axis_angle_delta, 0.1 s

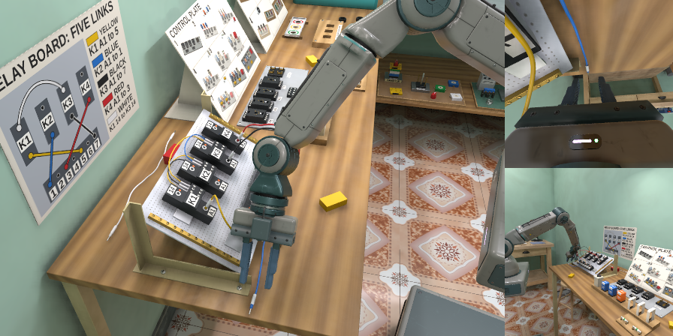R 522 404 48, -14 63 -77, -98 -22 0, 36. Base. Camera 298 831 708, 36 -68 -64, -88 -47 -1

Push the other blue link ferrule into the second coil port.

position: -0.1 0.4 -0.8; rotation: -0.09 -0.98 0.17 0.1; gripper: 1.3
base: 0.0 0.0 0.0
